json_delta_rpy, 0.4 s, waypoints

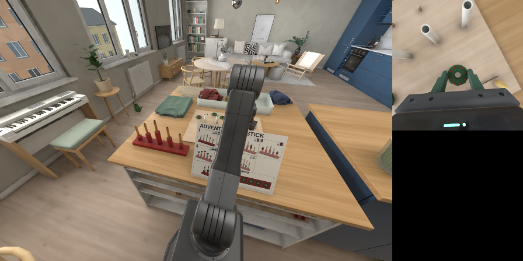R 684 -137 65, 31 -13 -94, -38 -92 0, 48. Base. Head 15 40. Camera -86 21 666, 74 19 -65, 25 -97 0

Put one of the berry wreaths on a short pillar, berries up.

{"arm": {"position": {"x": -48.9, "y": 123.6, "z": 63.9}, "rotation": {"roll": 0.3, "pitch": -0.2, "yaw": 5.6}, "grip": 0.37}, "base": {"forward": -0.1, "left": 0.0, "turn_left": 0.0}, "head": {"pan": -0.2, "tilt": 0.0}}
